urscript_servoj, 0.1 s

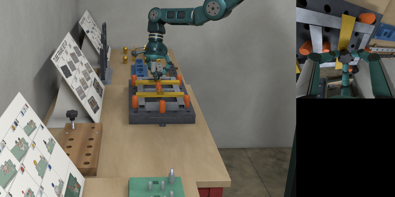R joints 35 41 43 22 -91 73, 493 -292 72, -11 -28 -95, -30 -91 30, 34, tips 0 -26 151, 22 12 151, -21 12 151. Torso joints 837. Base. Camera 606 1304 599, -4 -93 -37, -100 4 1
servoj([0.6118, 0.7166, 0.7463, 0.3775, -1.5888, 1.2701])
rq_move(196)
set_thumb([0.000, -0.026, 0.151])
set_index([0.022, 0.012, 0.151])
set_middle([-0.021, 0.012, 0.151])
set_torso([0.837])
set_base([0.000, 0.000, 0.0000])

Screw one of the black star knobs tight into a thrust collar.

servoj([0.6144, 0.6946, 0.7926, 0.3993, -1.4446, 1.6488])
rq_move(221)
set_thumb([0.000, -0.016, 0.147])
set_index([0.008, 0.004, 0.145])
set_middle([-0.009, 0.003, 0.145])
set_base([0.000, 0.000, -0.0001])
